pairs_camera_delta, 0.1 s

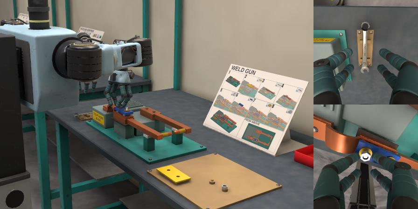R -159 -5 1763, -10 99 14, 83 16 -53, 22, tips 19 -19 131, 19 19 132, -19 18 131, -19 -17 131. L -322 -72 2002, 0 95 31, -54 -26 80, 49, tips 19 33 131, 19 -32 131, -19 -32 131, -19 33 131. Base. Camera 611, 1 -96 -27

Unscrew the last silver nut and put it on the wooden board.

R: position x=-6 y=-3 z=+8 rotation rx=-0.3 ry=+37.5 rz=+10.7 grip=+1 thumb thumb_x=+0 thumb_y=+0 thumb_z=+0 index index_x=+0 index_y=+0 index_z=+0 middle middle_x=+0 middle_y=+1 middle_z=+0 ring ring_x=+0 ring_y=+0 ring_z=+0 | L: position x=+0 y=+0 z=+0 grip=+1 thumb thumb_x=+0 thumb_y=+0 thumb_z=+0 index index_x=+0 index_y=+0 index_z=+0 middle middle_x=+0 middle_y=+0 middle_z=+0 ring ring_x=+0 ring_y=+0 ring_z=+0
